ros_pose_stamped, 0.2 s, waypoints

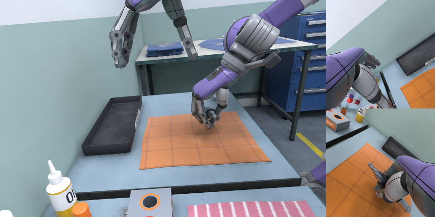R 477 33 836, 0 0 -100, 100 6 0, 0, tips 14 44 122, 21 50 125, 4 51 123, -12 52 119. L 585 136 1031, 0 0 -100, -100 0 0, 96, tips 15 12 123, 21 -106 124, 4 -106 125, -13 -107 122. Base. Camera 564 499 1096, 5 -91 -41, -100 -2 -9
right_pose: {position: {x: 0.4773, y: 0.0334, z: 0.8359}, orientation: {x: 0.685, y: 0.729, z: -0.002, w: 0.000}}
right_gripper: {position: 0.0000}
right_thumb: {thumb_x: 0.0140, thumb_y: 0.0439, thumb_z: 0.1223}
right_index: {index_x: 0.0209, index_y: 0.0504, index_z: 0.1246}
right_middle: {middle_x: 0.0039, middle_y: 0.0507, middle_z: 0.1228}
right_ring: {ring_x: -0.0119, ring_y: 0.0518, ring_z: 0.1192}
left_pose: {position: {x: 0.5852, y: 0.1359, z: 1.0307}, orientation: {x: -0.707, y: 0.707, z: 0.000, w: 0.000}}
left_gripper: {position: 0.0960}
left_thumb: {thumb_x: 0.0150, thumb_y: 0.0120, thumb_z: 0.1231}
left_index: {index_x: 0.0211, index_y: -0.1057, index_z: 0.1242}
left_middle: {middle_x: 0.0040, middle_y: -0.1062, middle_z: 0.1253}
left_ring: {ring_x: -0.0126, ring_y: -0.1069, ring_z: 0.1215}
base: {forward: 0.0000, left: 0.0000, turn_left: 0.000}

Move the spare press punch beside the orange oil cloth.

right_pose: {position: {x: 0.4749, y: 0.0382, z: 0.8231}, orientation: {x: 0.686, y: 0.728, z: -0.001, w: 0.000}}
right_thumb: {thumb_x: 0.0181, thumb_y: 0.0629, thumb_z: 0.1140}
right_index: {index_x: 0.0192, index_y: 0.0331, index_z: 0.1161}
right_middle: {middle_x: 0.0043, middle_y: 0.0485, middle_z: 0.1214}
right_ring: {ring_x: -0.0119, ring_y: 0.0494, ring_z: 0.1181}
left_pose: {position: {x: 0.5851, y: 0.1357, z: 1.0308}, orientation: {x: -0.707, y: 0.707, z: 0.000, w: 0.000}}
